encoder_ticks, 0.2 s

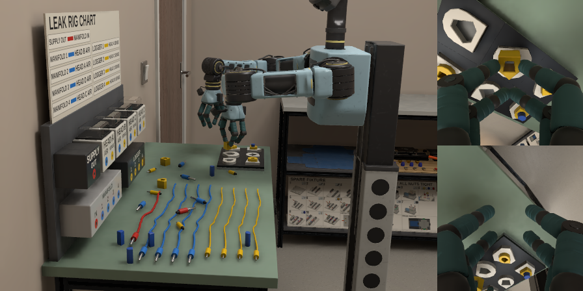R joints 70 58 -70 105 -99 96 0, 468 -262 94, 0 0 -100, -71 -70 0, 34, tips 19 -25 131, 19 25 131, -19 25 131, -19 -25 131. L joints 85 4 -93 93 -95 87 34, 379 -76 72, 0 0 -100, 56 -83 0, 18, tips 19 16 130, 19 -18 131, -19 -6 126, -19 6 126. Torso joints 709. Base. Camera 307 1785 542, 6 -97 -25, -100 -7 2
2846,2709,1255,3247,917,3137,2054,34,19,-25,131,19,25,131,-19,25,131,-19,-25,131,3017,2095,988,3108,964,3036,2429,18,19,16,130,19,-18,131,-19,-6,126,-19,6,126,709,0,0,2048

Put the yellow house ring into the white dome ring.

2846,2708,1255,3247,917,3137,2054,34,19,-25,131,19,26,131,-19,25,131,-19,-24,131,3006,2076,976,3109,952,3022,2400,4,19,4,126,19,2,123,-19,1,123,-19,-2,123,709,0,0,2048
